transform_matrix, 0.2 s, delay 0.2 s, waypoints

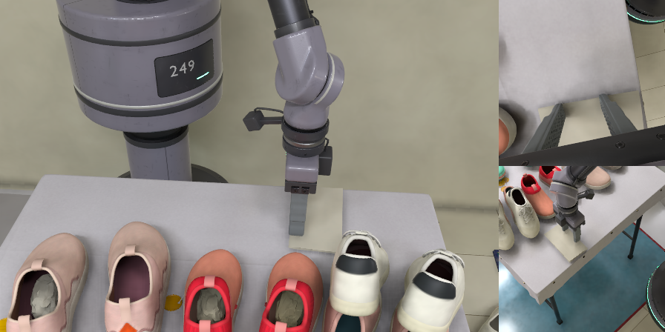R 556 -65 665, 0 0 -100, -68 73 0, 54. Camera 1000 -561 1287, -59 52 -62, 65 76 1
matrix: -0.730 -0.683 -0.003 0.556 -0.683 0.730 0.002 -0.065 0.001 0.004 -1.000 0.665; gripper: 0.054

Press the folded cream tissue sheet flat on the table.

matrix: -0.721 -0.693 0.000 0.554 -0.693 0.721 0.002 -0.066 -0.002 0.002 -1.000 0.671
